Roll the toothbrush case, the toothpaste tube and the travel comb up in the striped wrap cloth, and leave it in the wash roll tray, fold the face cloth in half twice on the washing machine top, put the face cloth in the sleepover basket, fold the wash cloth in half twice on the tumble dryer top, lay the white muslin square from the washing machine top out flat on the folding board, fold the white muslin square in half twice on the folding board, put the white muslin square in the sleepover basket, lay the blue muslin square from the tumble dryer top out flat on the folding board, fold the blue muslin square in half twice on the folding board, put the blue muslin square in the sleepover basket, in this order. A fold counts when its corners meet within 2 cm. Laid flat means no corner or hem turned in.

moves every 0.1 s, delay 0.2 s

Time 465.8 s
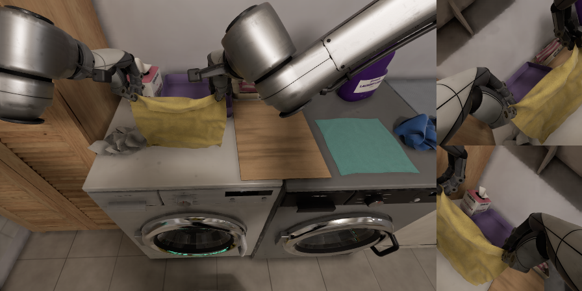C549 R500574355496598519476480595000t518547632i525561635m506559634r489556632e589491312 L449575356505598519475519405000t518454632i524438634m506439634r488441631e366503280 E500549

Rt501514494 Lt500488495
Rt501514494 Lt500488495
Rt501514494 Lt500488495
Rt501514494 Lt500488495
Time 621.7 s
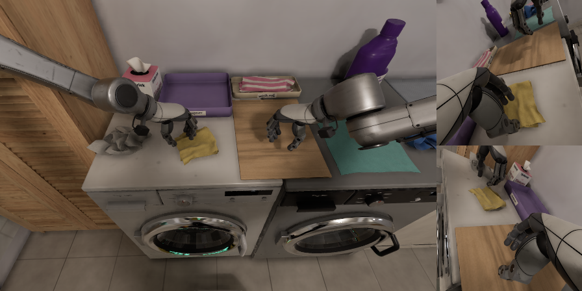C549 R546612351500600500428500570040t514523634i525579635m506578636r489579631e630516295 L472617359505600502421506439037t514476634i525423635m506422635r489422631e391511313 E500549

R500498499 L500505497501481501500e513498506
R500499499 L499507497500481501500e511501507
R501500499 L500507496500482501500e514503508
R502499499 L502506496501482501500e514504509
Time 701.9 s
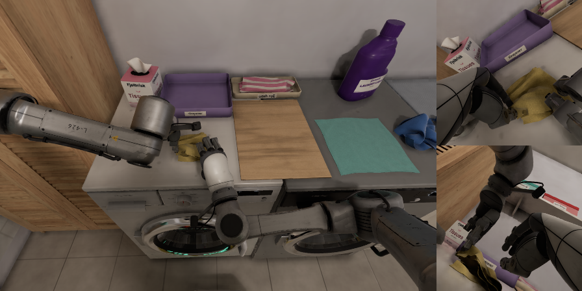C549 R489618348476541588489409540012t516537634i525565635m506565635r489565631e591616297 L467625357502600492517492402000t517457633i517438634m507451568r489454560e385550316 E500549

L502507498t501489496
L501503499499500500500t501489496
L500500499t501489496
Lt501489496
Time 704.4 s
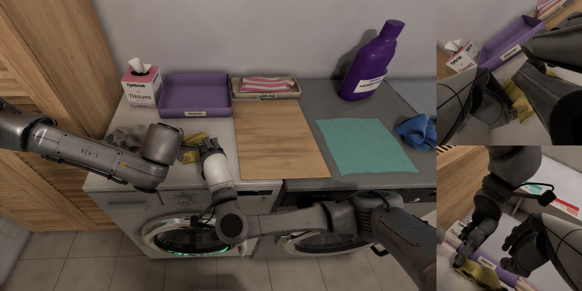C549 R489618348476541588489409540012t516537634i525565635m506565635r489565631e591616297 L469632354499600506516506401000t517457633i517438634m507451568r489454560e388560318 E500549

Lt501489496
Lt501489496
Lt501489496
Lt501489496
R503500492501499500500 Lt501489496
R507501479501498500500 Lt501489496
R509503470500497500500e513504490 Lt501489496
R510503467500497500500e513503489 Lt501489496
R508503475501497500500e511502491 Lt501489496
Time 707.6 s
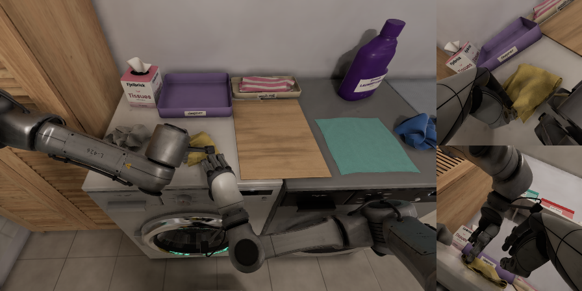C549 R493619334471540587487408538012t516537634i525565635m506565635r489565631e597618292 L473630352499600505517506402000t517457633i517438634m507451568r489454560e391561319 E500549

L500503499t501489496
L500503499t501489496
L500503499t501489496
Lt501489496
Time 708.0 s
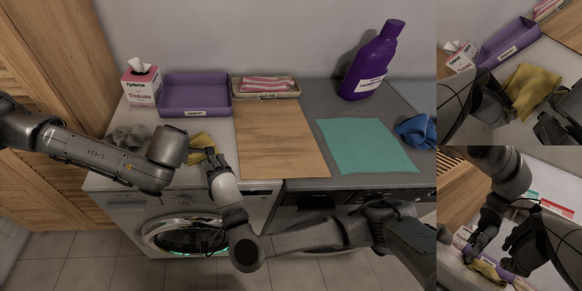C549 R493619334471540587487408538012t516537634i525565635m506565635r489565631e597618292 L473631352499600506517506402000t517457633i517438634m507451568r489454560e391562319 E500549

Lt501489496
Lt501489496
L500502499t501489496
Lt501489496
Lt501489496
Lt501489496
Lt501489496
Lt501489496
Lt501490497i502509497
L500502500t500492498i501507498
L500502501t500493498i501506498
L499502502499500500500t500497499i500504499m500500502r500501502
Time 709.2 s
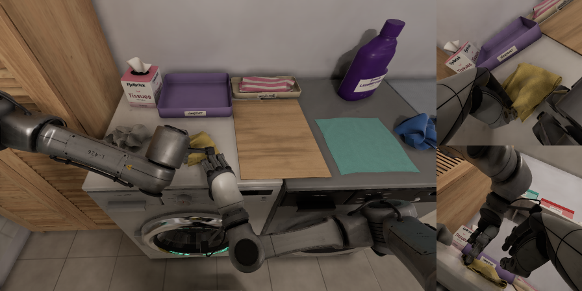C548 R493619334471540587487408538012t516537634i525565635m506565635r489565631e597618292 L473631352499600506517506402000t517457633i518438634m507451568r489454560e391562319 E500549

L499502502t499502500i500501500m500501505r500501506
L499502502499500500500t498509501i499494501m500503509r500503510
L499502502t499506501i499496501m500501509
L499502503499500500500t498509501i499492501r500501505
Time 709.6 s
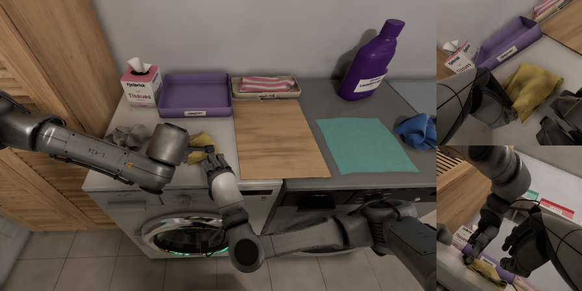C548 R493619334471540587487408538012t516537634i525565635m506565635r489565631e597618292 L473631353499600505516505401000t517459634i517438635m507452571r489455564e391561319 E500549

L499502502i499494501m500499504
L499503502t498511500i499490501
L499502502499500500500t499507500i499492501
L499502502t499509500i499489501
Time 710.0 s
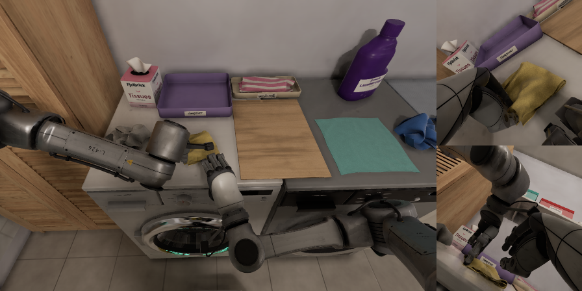C549 R493619334471540587487408538012t516537634i525565635m506565635r489565631e597618292 L473631354500600504516504401007t516467634i517434635m507453580r489457571e391561319 E500549

L499502502t498510500i499486501
Li499486501
L500502500t499506500i499489501
Lt500500499i500496500
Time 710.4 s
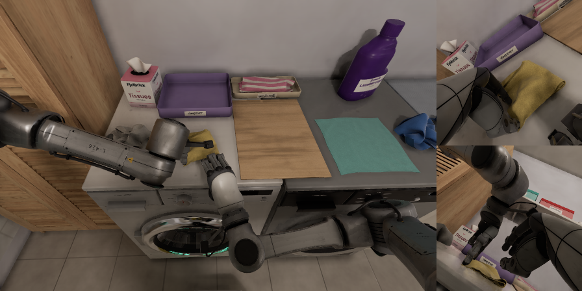C548 R493619334471540587487408538012t516537634i525565635m506565635r489565631e597618292 L472631355500600503516503401022t514477634i516424635m507453580r489456571e391561319 E500549

Lt501491499i501506499m500500499r500500499
Lt501485498i501513498m500500496r500500497
Lt501483497i502516497
Lt500489498m500500496r500500497
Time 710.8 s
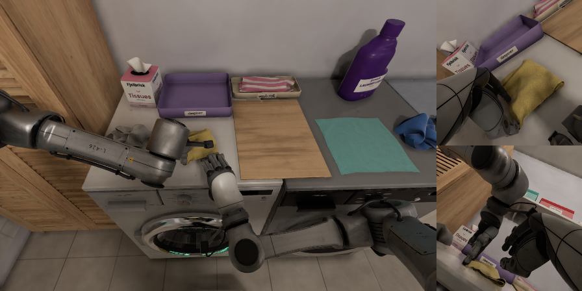C549 R493619334471540587487408538012t516537634i525565635m506565635r489565631e597618292 L473631356499600504516504401021t515475633i516422635m507453580r489456570e391561319 E500549

Lt500494499i501506499m500500497r500500497
Lt499500501i500500501m500500497r500500497
Lt498503502i499497502m500500497r500500497
Lm500500497r500499497
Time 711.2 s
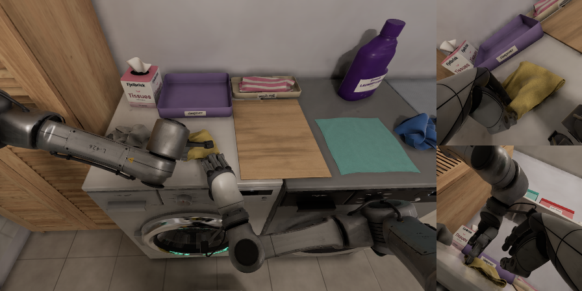C549 R493619334471540587487408538012t516537634i525565635m506565635r489565631e597618292 L472632355500600503516503401001t517461631i518436632m507453574r489456566e391561319 E500549

Lt499502501m500499497
Lm500499500r500499500
L500498499m500500501
L500490499t499503501i499495502m500500502r500500503
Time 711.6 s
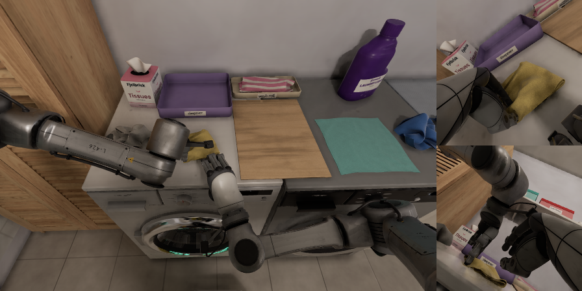C549 R493619334471540587487408538012t516537634i525565635m506565635r489565631e597618292 L473631355500600503516503401005t516465633i518435633m507452571r489455563e391561319 E500549

L498484499t499504501i499495502m499499504r500501505
L490484497499503500500t498508501i499492501m499499505r500501506
L482489495499507500500t499503500i499498500r500501505
L477492494499508500500t500504500i500497500
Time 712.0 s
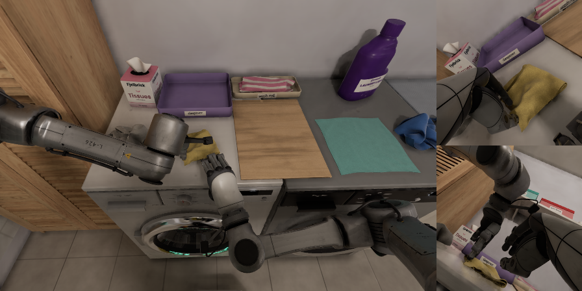C549 R493619334471540587487408538012t516537634i525565635m506565635r489565631e597618292 L472627355500600503516503401011t516468634i517430636m507452574r489456567e390559319 E500549

L476494494499507499500t500501500i500501500m500500502e473487480
L477494494499507499500i500499500e475485480
L480494494499507500500m500500502
L488496496499505500500m500501502
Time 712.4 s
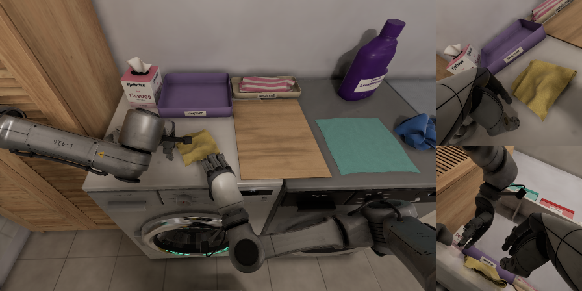C549 R493619334471540587487408538012t516537634i525565635m506565635r489565631e598618292 L463624353500600501505501400017t515472634i517426636m506452578r489457571e380554312 E500549

Li500501500
L500499499
hold
L502499499500499500500t500501500i500499500
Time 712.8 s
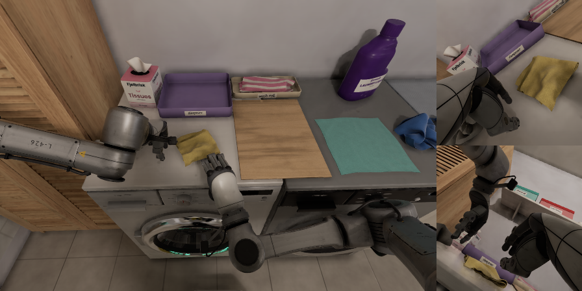C549 R493619334471540587487408538012t516537634i525565635m506565635r489565631e598618292 L458623352501600500499500400017t515472634i517426636m507453580r489457571e374549307 E500549

L508500501500493500500t500503500i500498500
L515502504499486500500t500501500i500499500
L520503505499483500500t499504500i499496500
L521502506499483501500t500501500i500499500
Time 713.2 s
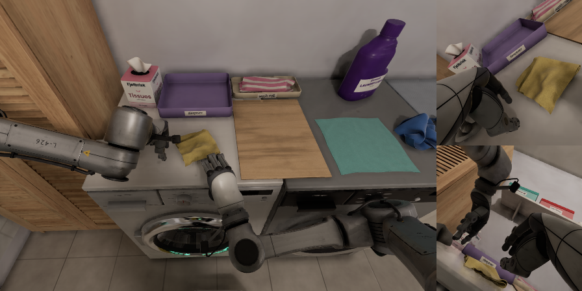C548 R493619334471540587487408538012t516537634i525565635m506565635r489565631e598618292 L460623353501600500506500400019t515474634i517425636m507453580r489457571e375550308 E500549

L520502505499483501500t499504500i499496500
L519504504499483500500t500501500i500500499e533507521
L515511503499487500500t500504500i500496500e526510515
L510517502499492500500i500496500
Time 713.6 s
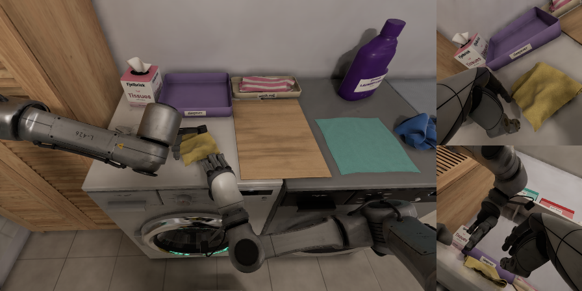C549 R493619334471540587487408538012t516537634i525565635m506565635r489565631e597618292 L468625355501600498531498405023t514477634i516422636m507453580r489457571e387555318 E500549

L504513500t500503500
hold
hold
hold
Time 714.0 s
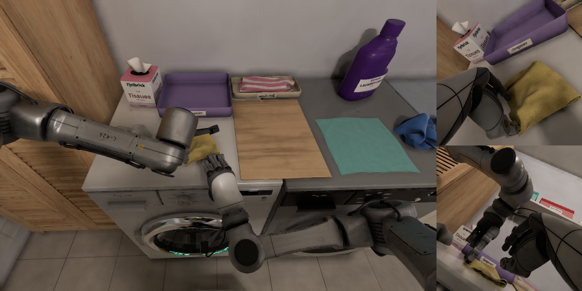C549 R493619334471540587487408538012t516537634i525565635m506565635r489565631e597618291 L471630356502600497541497409028t514480634i516418635m507453580r489457571e395560322 E500549

L500500499
L500501499
L500502499
L501502499
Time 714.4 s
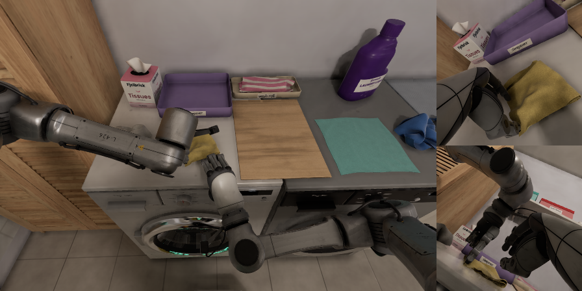C549 R493619334471540587487408538012t516537634i525565635m506565635r489565631e597618292 L471630356502600497540497409029t514480634i516418635m507453580r489457571e395560322 E500549

L500502499
L500502499
hold
L500501499
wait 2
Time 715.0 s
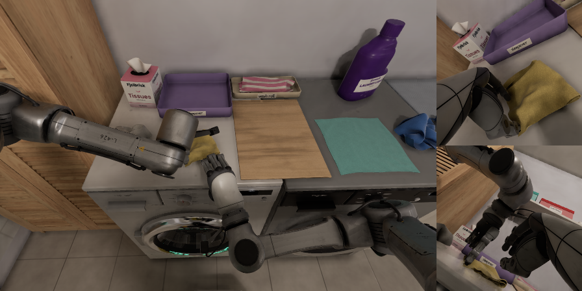C549 R493619334471540587487408538012t516537634i525565635m506565635r489565631e597618292 L471631356501600498540497409029t514480634i516418635m507453580r489457571e395561322 E500549

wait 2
Lt500498500i500501500
L499500500t501493499i501505499m500500499r500500499
L499501501500500500500t501489498i501510499m500500497r500500497
L499501502t501485497i501514498m500500496
L499500501t501488498i501512498r500500497
L499500501t500491498i501509498m500500497r500500497
L499500501t500494499i501506499m500500497r500500497
